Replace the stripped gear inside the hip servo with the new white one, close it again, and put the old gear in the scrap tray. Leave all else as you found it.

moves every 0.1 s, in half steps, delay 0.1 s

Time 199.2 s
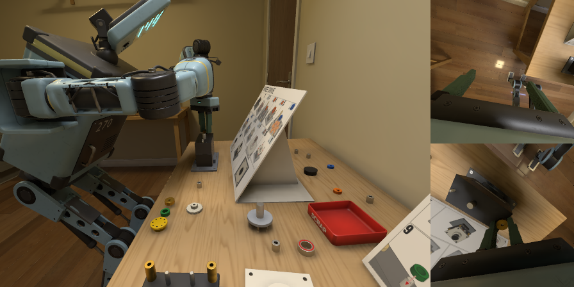C518 R494551438500600500428500569023e472509366 L490517530500600500494500400110e440497578

hold
hold
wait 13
R500500500500500500515
R500500500500500500513
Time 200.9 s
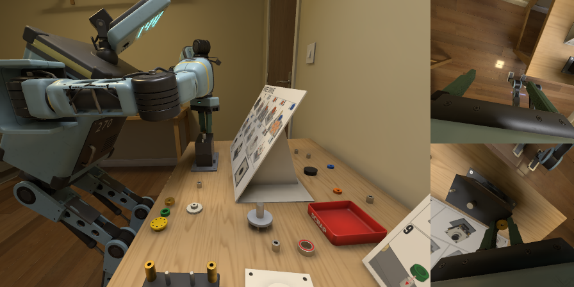C518 R494551438500600500428500569023e472510366 L490517530500600500494500400110e440497578

hold
hold
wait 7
R500500500500510500500
R500500500500534500500
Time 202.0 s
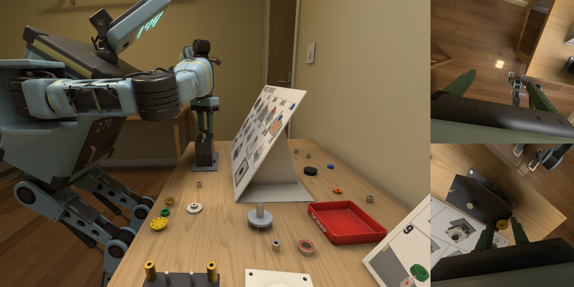C518 R494551438500600500428500569036e472510366 L490517530500600500494500400110e440497578

R500500500500554500500
R500500500500560500500
R500500500500560500500
R500500500500562500500
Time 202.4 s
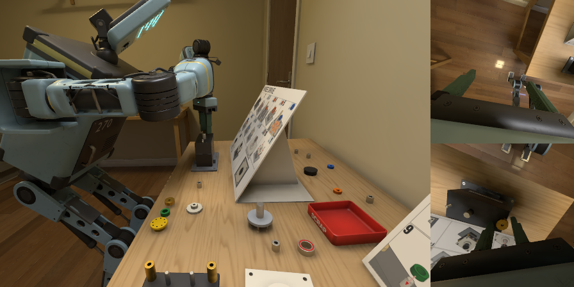C518 R494551438500600500455500590036e472510366 L490517530500600500494500400110e440497578

R500500500500562500500
R500500500500562500500
R500500500500560500500
R500500500500560500500
